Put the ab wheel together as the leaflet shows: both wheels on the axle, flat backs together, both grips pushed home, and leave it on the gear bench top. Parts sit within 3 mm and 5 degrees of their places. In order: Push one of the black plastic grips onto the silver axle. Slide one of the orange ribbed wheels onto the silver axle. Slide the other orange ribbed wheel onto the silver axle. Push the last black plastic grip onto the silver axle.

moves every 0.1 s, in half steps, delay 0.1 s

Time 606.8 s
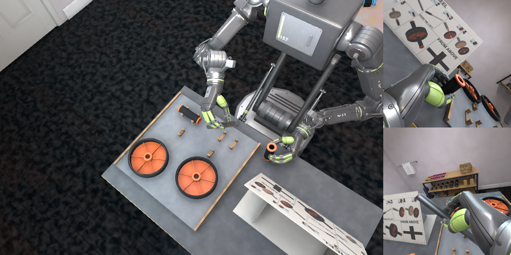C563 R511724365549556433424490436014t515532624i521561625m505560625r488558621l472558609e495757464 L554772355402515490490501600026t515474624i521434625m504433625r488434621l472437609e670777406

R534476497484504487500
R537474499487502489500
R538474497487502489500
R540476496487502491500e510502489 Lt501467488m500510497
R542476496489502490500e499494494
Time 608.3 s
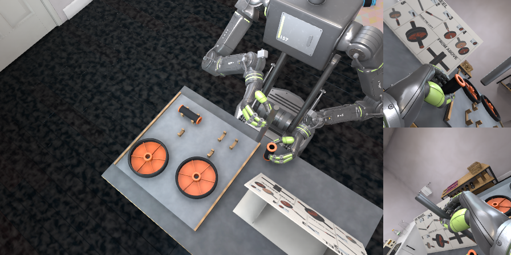C563 R546710358554515417417493444014t515532624i522560625m505560625r487559622l472558609e503757454 L554772355402515490490501600026t515475624i521434625m504433625r488434621l472437609e670777406

R535510493e512504491
R528510495498500499500e518510491
R522510497498500499500e519512495
R514506499498500499500e514510499
R508504500e508506498
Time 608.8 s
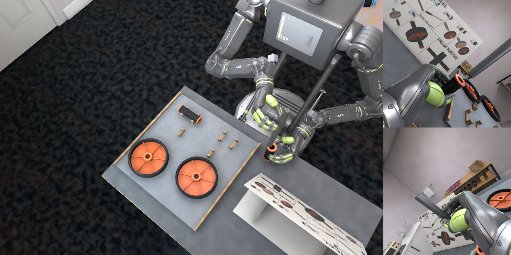C563 R552713356554512417417493445014t515532624i522560625m505560625r487559622l472558609e507759453 L554772355402515490490501600026t515475624i521434625m504433625r488434621l472437609e670777406

Re504502499
hold
hold
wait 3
Rr501495498
hold
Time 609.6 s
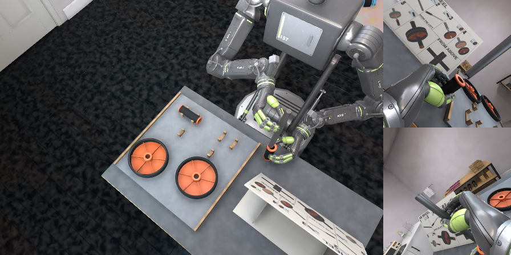C563 R552713356554512417417493445014t515532624i522560625m505560625r487559622l472558609e507759453 L554772355402515490490501600026t515475624i521434625m504433625r488434621l472437609e670777406

hold
R497498503
R497498503500500498500
R497500505
R499502504500500498500
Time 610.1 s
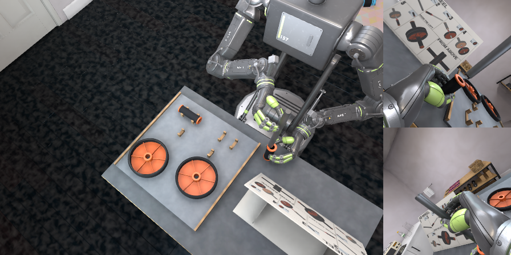C563 R552714356555511417417494445014t515532624i522560625m505560625r488558621l472558609e507760453 L554772355402515490490501600026t515475624i521434625m504433625r488434621l472437609e670777406

R499504502501500498500
R499506502501500496500
R500506502501500496500
R501504504501500496500
R499504504
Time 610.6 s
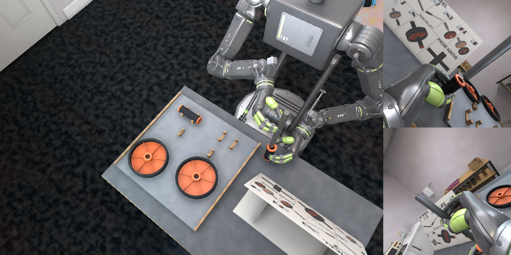C563 R552716356555510417417497445014t515532624i522560625m505560625r488558621l472558609e508761454 L554772355402515490490501600026t515475624i521434625m504433625r488434621l472437609e670777406

R499504504500500498500 Lt502467487
R499502502500500498500
Rt501533485m500487493r500496498
hold
hold
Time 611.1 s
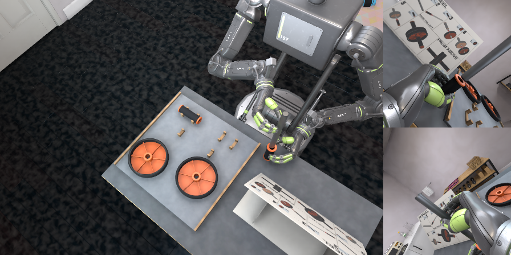C563 R552717356555510417417498445014t515532624i522560625m505560625r488558621l472558609e509762455 L554772355402515490490501600026t516474624i521434625m504433625r488434621l472437609e670777406

R500498502
R502498501i498486495r501497499
hold
R500500502
hold
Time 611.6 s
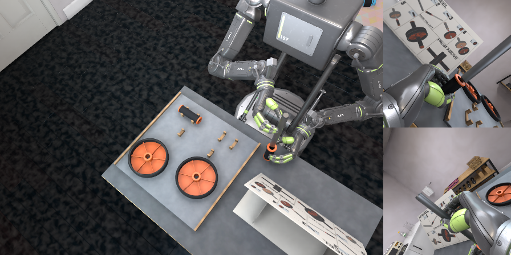C563 R552717356555510417417498445014t515532624i520561625m505560625r488558621l472558609e509762454 L554772355402515490490501600026t516474624i521434625m504433625r488434621l472437609e670777406

R499500502
R499502502
hold
R501502504
R501504504
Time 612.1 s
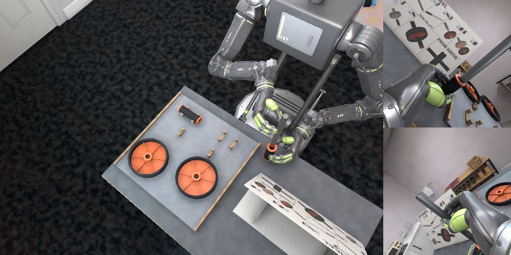C563 R552718355555510417417498445014t515532624i520561625m504560625r488558621l472558609e509763455 L554772355402515490490501600026t516474624i521434625m504433625r488434621l472437609e670777406

R501504504
R499506502
R499508502
R499512502i500484494r500498499e495502505
R499498502500500500500e500500500
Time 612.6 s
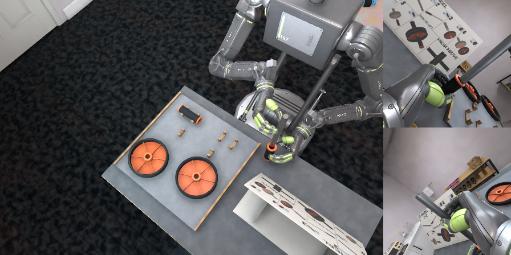C563 R552718356555509417417497445013t516532624i521561625m505560625r488558621l472558609e509764456 L554772355402515490490501600026t516475624i521434625m504433626r488434622l472437609e670777406

R498496500502500500500
hold
hold
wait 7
R499496502498500500500t499532485m500486492r500499500
hold
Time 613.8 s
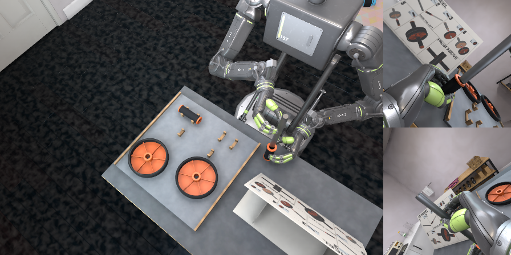C563 R552718356555509417417498445014t516532624i521561625m505560625r488558620l472558609e510764455 L554772355402515490490501600026t516474624i521434625m504433626r488434622l472437609e670777406

R499498502498500500500
R499498504498500500500
R499498504496500501500
hold
hold
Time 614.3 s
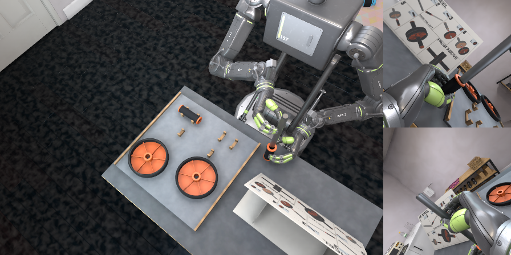C563 R552718356555508417417496445013t515532624i521561625m504560624r488559621l472558609e510764456 L554772355402515490490501600026t516474624i521434625m504433626r488434622l472437609e670777406

R500498502498500500500 Li498520493m501511496
R500498502496500501500
hold
R499498504
R499496504498502500500 Li500519493m500510496
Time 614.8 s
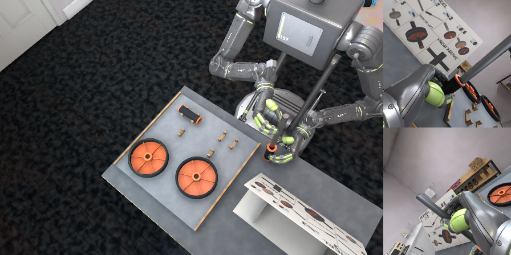C563 R552718356555507417417495445013t516532624i521561625m503560624r488559621l472558609e510765456 L554772355402515490490501599026t516474624i519434625m505433625r488434621l472437609e670777406

hold
R499498502
hold
hold
hold
hold
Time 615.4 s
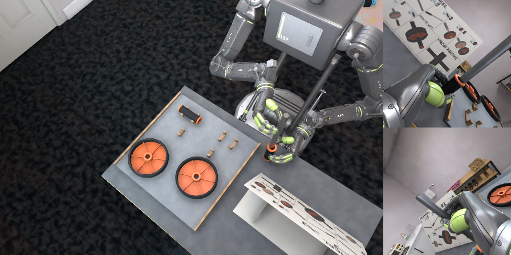C563 R552718356554506416416494445013t515532624i521561625m503560624r488559621l472558609e511765457 L554772355402515490490501600026t516474624i519434625m505433625r488434621l472437609e670777406

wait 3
R499496504
hold
R501494504498500500500
R501494504496500501500
R501496506496498499500
R500498506496498499500
hold
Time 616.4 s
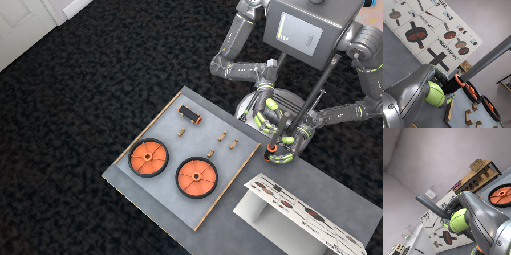C563 R552718356555505417417493445013t515532624i521561625m503560624r488559621l472558609e511766457 L554772355402515490490501600026t516474624i519434625m505433625r488434621l472437609e670777406

hold
hold
R500496502
R502496501
R504496501
R504496501
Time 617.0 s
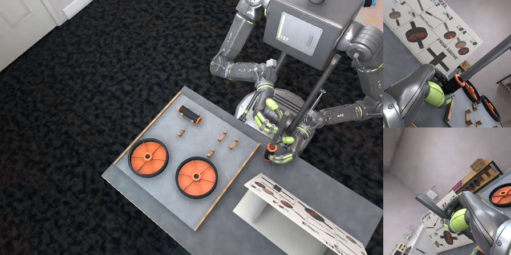C563 R553717356555504417417493445013t515532624i521561625m503560624r488559621l472558609e511766457 L554772355402515490490501600026t516474624i519434625m505433625r488434621l472437609e670777406

R502498501
R501498504
R501500504
hold
hold
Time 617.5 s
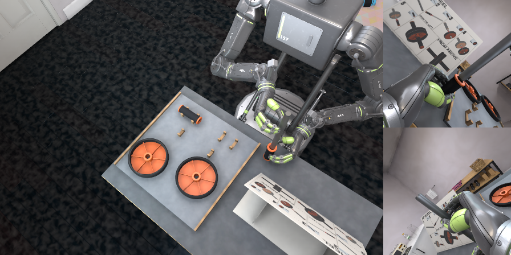C563 R554718356555504417417493445013t515532624i521561625m503560624r488559621l472558609e512766457 L554772355402515490490501600026t516474624i519434625m505433625r488434621l472437609e670777406

R499500502
Lt501467488i501519494r500504499
R499500504
R499500504
R499502504
R499502502
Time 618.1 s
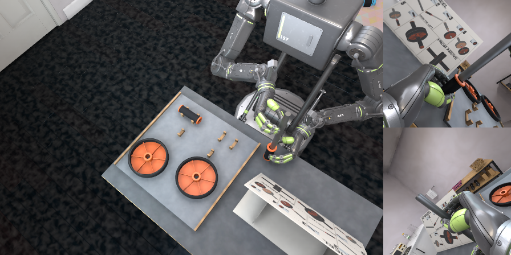C563 R553718356555504417417493445013t515532624i521561625m503560624r488559621l472558609e512767458 L554772355402515490490501600026t516475624i521434625m505433625r488434622l472437609e670777406

R500502502
R500502502
R500502502
R499504502
R499504502
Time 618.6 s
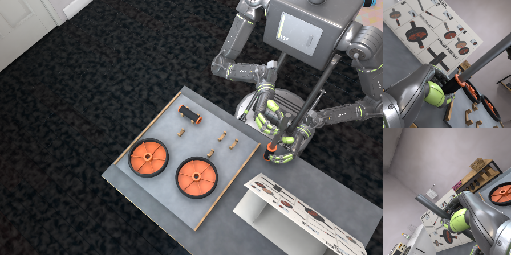C563 R554720356555504417417493445014t515532624i521561625m503560624r488559621l472558609e513768458 L554772355402515490490501600026t516475624i521434625m505433625r488434622l472437609e670777406

R499504502
hold
hold
hold
R499498504
R499504504
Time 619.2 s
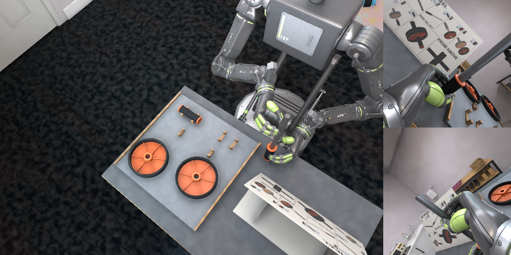C563 R553721356555504417417493445013t515532624i521561625m503560624r488559621l472558609e513768459 L554772355402515490490501600026t516475624i521434625m505434625r488434622l472437609e670777406

R499508502
R499508502
R499508502
R499510502
R499512502e500504506
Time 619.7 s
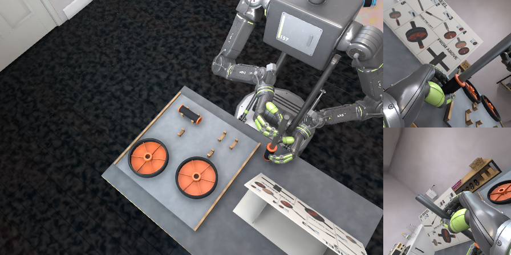C563 R553724356555504417417493445013t515532624i521561625m503560624r488559621l472558609e513770461 L554772355402515490490501600026t516475624i521434625m505433625r488434622l472437609e670777406

R500510502e500504506
R500508502e501504506
R499508502e503504505
R499508502e502506508
R499508504e501506506
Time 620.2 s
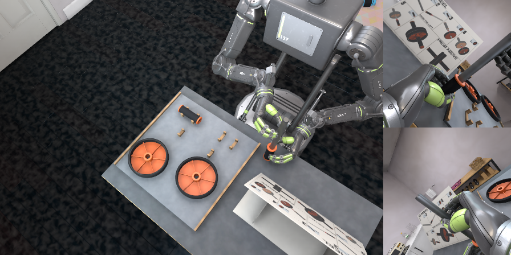C563 R553727356555504417417493445013t515532624i521561625m503560624r488559621l472558609e514771462 L554772355402515490490501600026t516475624i521434625m505433625r488434622l472437609e670777406

R499508504e501504506
R499508502e502506508
R499508502e504504507
R499510502e504506507
R499510502e503506505
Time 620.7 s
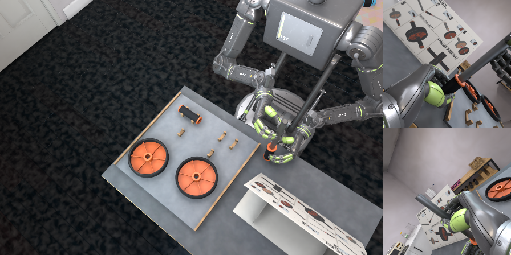C563 R553730356555504417417493445013t515532624i521561625m503560624r488559621l472558609e514772464 L554772355402515490490501600026t516475624i521434625m505433625r488434622l472437609e670776406

R499508502e501504506
R500506502e501504506
R500508502e503504505
R499510502e503506505
R497508503e501504506
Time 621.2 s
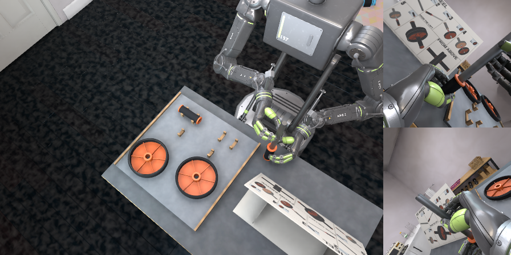C563 R553733356555504417417493445013t515532624i521561625m503560624r488559621l472558609e515774466 L554772355402515490490501600026t516475624i521434625m505433625r488434622l472437609e670777406

R499508502e501504506
R500508502e503504505
R500508502e503506505
R500508502e503506505
R499510502e504504507
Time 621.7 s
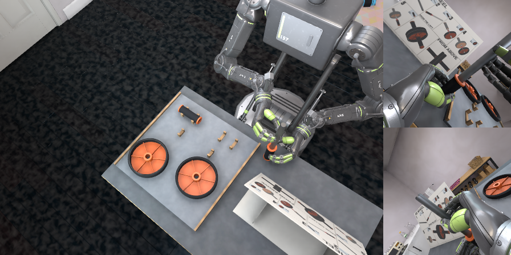C563 R553736356555504417417493445013t515532624i521561625m503560624r488559621l472558609e516775467 L554772355402515490490501599026t516474624i521434625m505433625r488434622l472437609e670777406

R499510502e504504507
R499510502e504506507
R500510502e504506507
R499510502e504504507
R499510502e504504507
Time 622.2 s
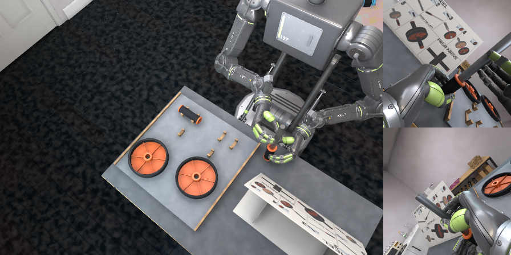C563 R553739356555504417417493445013t515532624i521561625m503560624r488559621l472558609e517776469 L554772355402515490490501600026t516474624i521434625m505433625r488434622l472437609e670776406

R499510502e504506507
R499510504e503506505
R499508504e503504505
R499504502t499532485r500499500e503502503
R499502502e502500501
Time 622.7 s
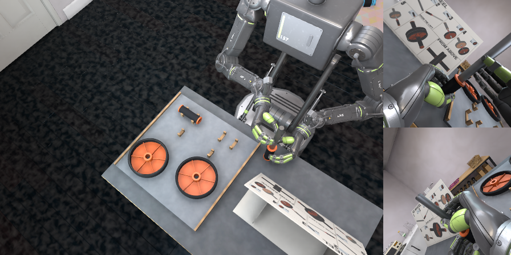C563 R553742356555504417417493445013t515532624i521561625m503560624r488559621l472558609e518777471 L554772355402515490490501600026t516474624i521434625m505433625r488434622l472437609e670777406

R499502502e500502502
R498504500e500502502
R498504500e502502501
R499504502e503502503
R499502502e501502504
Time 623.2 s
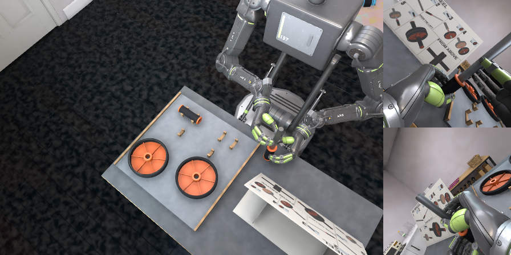C563 R553743356555504417417493445013t515532624i521561625m503560624r488559621l472558609e518778471 L554772355402515490490501600026t516474624i521434625m505433625r488434622l472437609e670777406

R499504502e501502504
R499506502e501502504
R499508502e503502503
R498508500e503502503
R498508500e503502503
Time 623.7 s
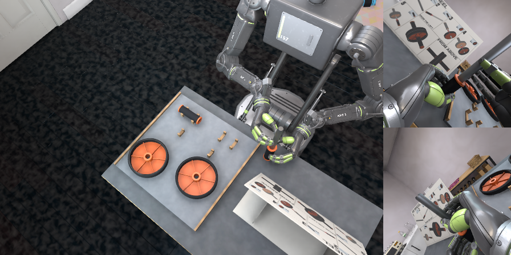C563 R553744357555503417417493445013t515532624i521561625m504560624r488559621l472558609e518778472 L554772355402515490490501599026t516474624i521434625m505433625r488434622l472437609e670777406

Re502502501
R500508500
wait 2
R498506499
R498504499
R498502499
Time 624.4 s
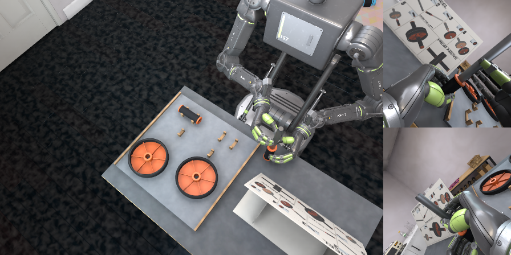C563 R553744356555503417417493445013t515532624i521561625m504560624r488559621l472558609e518778472 L554772355402515490490501599026t516474624i521434625m505433625r488434622l472437609e670777406

R500500500
R500498500
R500496500
hold
R499494502
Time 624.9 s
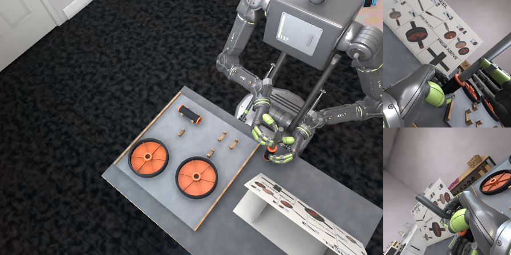C563 R553744356555504417417493445013t515532624i521561625m503560624r488559621l472558609e518778471 L554772355402515490490501600026t516474624i521434625m505433625r488434622l472437609e670777406

R499492502
R499492502
R500490502
hold
R499492504
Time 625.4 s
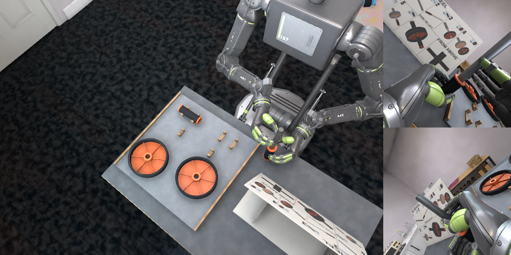C563 R553743356555504417417493445014t514532624i521561625m503560624r488560621l472558609e518777471 L554772355402515490490501600026t516474624i521434625m505433625r488434622l472437609e670777406

hold
hold
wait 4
R499498502e498498500 Lt499468488i500519493m500510497r500505498
R499502502t499525490i500488496m501489495e498500500
Rt499509498i500496499m501496499r500499500e500500502
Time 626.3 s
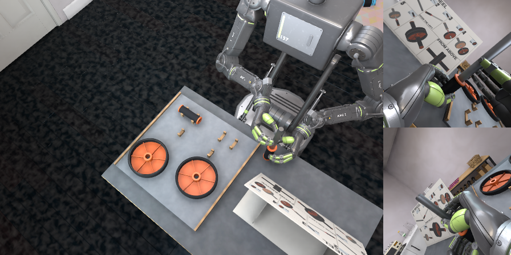C563 R553743356555504417417493445014t514532624i521561625m503560624r488560621l472558609e518777471 L554772355402515490490501600026t516474624i522434625m504433625r488434621l472437609e670777406

Rt500499500i500501500m500501500r500501500l500501500
Rt500497500i500503500m500503500r500504500l500504500
Rt500496500i500505500m499505500r500505500l500506500
Rt501488500i500513500m500514500r500513500l500515500
R500500502i500510500m500510501
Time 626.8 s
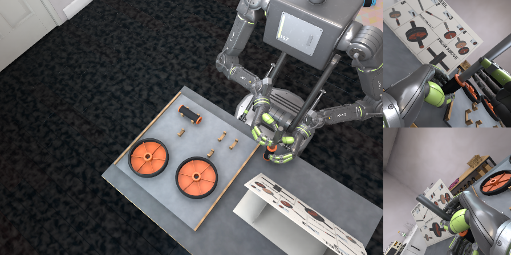C563 R553743356555504417417493445026t514526624i521567625m503567625r487566621l472565609e518777471 L554772355402515490490501600026t515475624i522434625m504434625r487434621l472437609e670776406

Rt501493500i500506500l500511500
Rt500499500m501501500
Rt500501500
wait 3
R498498507
R497498511
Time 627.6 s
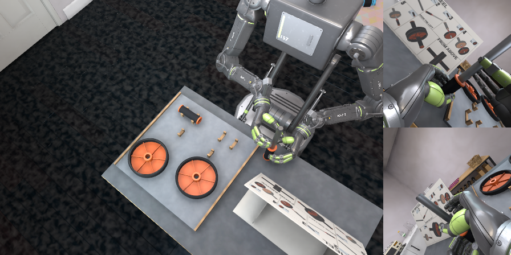C563 R553743357555504417417493445039t515520624i521573625m504573625r487574621l472576609e518778472 L554772355402515490490501600026t515475624i522434625m504434625r487434621l472437609e670776406

R492498517 Lt501467487r500504499
R487498522e486500518
R482496527e479500524
R475496531e472496528
R467494531506498507500e450480523
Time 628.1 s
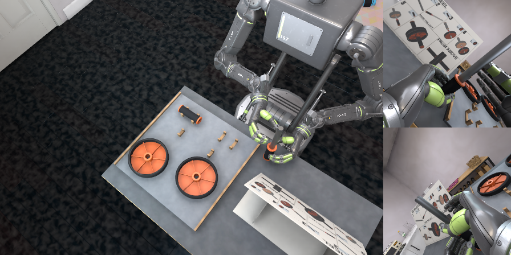C563 R549743362555504417417493445039t515520624i521573625m504573625r487574621l472576609e514777477 L554772355402515490490501600026t515475624i522434625m504434625r487434621l472437609e670777406

R459492527512496515500e428462518
R455494520516494521500e419446512
R452496512517494525500e418438508
R453498510517494525500e423434507
R457496509518492524500e432432507
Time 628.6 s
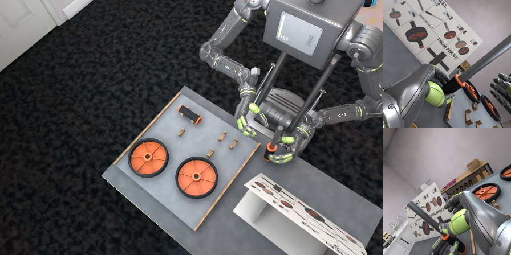C563 R537743367556525421421486440039t515520624i521573625m504573625r487574621l472576609e494764480 L554772355402515490490501599026t515475624i522434625m504433625r487434621l472437609e670777406

R460496506518492524500e439430505 L500498502
R460496504518494524500
R459498502518494524500
R461498500518494524500
R458502498518494524500
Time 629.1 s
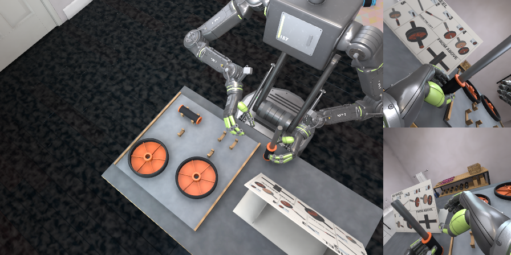C563 R527744368553548430428480433039t515520624i521573625m504573625r488574621l472576609e481746481 L554772355402515490490501599026t515475624i522434625m504433625r487434621l472437609e670777406

R458506496518492524500
R460508496518492524500
R462506495518494524500
R461508493518494524500
R460508489517494527500e488450486
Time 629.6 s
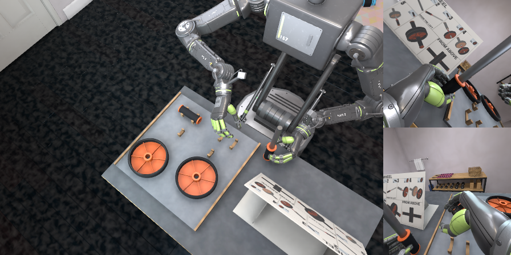C563 R516747367543570443438478425039t515520624i521573625m504573625r488574621l472576609e475732480 L554772355402515490490501599026t515475624i522434625m504433625r487434621l472437609e670777406

R462510489517494525500
R466508488518494524500
R468512487518494524500
R469512485518494524500
R471516485518494524500
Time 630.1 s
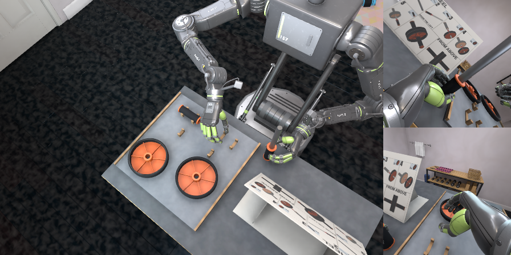C563 R505751364529586458447478418039t515520624i521573625m504573625r488574621l472576609e474722474 L554772355402515490490501599026t515475624i522434625m504433625r487434621l472437609e670777406

R473516484518494524500
R475518484517494525500
R475518484516494523500
R477522483513494519500
R477524483510496516500
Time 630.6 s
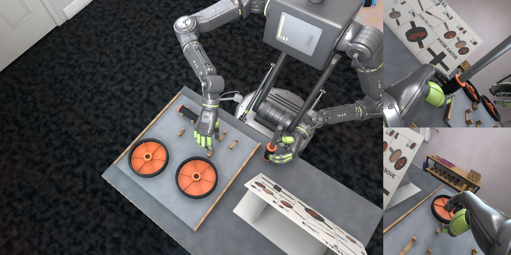C563 R497757360511596475457482412039t515520624i521573625m504573625r488574621l472576609e477718466 L554772355402515490490501599026t515475624i522434625m504433625r487434621l472437609e670777406

R480532485510498514500e512496474
R480536485509498512500
R482536484507496513500
R484534485507496511500
R487528489507498511500
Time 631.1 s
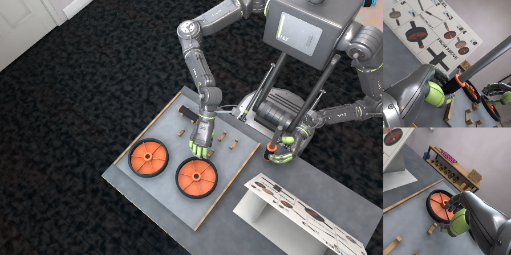C563 R491767355500599483462485409039t515520624i521573625m504573625r488574621l472576609e480719459 L554772355402515490490501599026t515475624i522434625m504433625r487434621l472437609e670777406

R490522492506500509500
R492514494503500505500
R497506497
R498502500
hold
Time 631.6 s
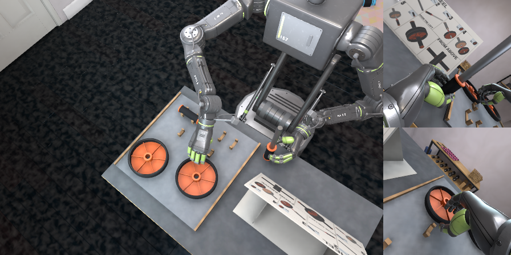C563 R489771353495599487464486408039t515520624i521573625m504573625r488574621l472576609e482720457 L554772355402515490490501600026t515475624i522434625m504433625r487434621l472437609e670777406

R500498502
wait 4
R502496501
hold
Lt502467487i498519493r501505499
hold
